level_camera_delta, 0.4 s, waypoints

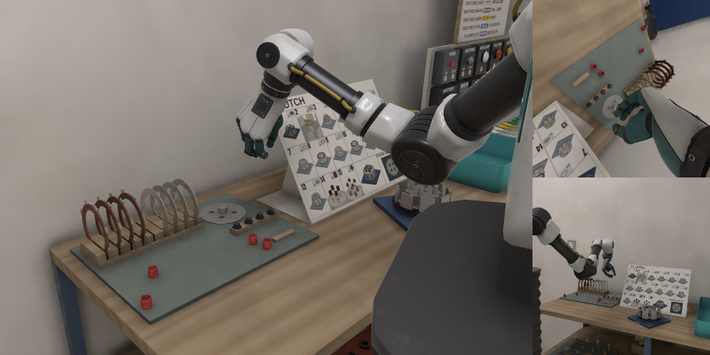R -3 317 965, 3 77 64, -64 51 -57, 11, tips 15 34 124, 24 60 125, 7 60 125, -10 40 66, -22 39 60. Base. Camera 512, 0 37 93, 100 1 0

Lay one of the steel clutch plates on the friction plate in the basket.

R370551423499484558499t500500500i500500500m500500500r500500500l500500500 B500500500
